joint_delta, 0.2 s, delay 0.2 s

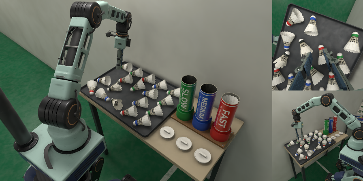R joints -16 47 -1 72 10 70 74, 569 191 144, -17 10 -98, 88 46 -10, 36. Torso joints 280. Camera -214 -517 845, 60 46 -66, 56 -82 -6

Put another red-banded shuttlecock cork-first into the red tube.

R496534502511504452497500
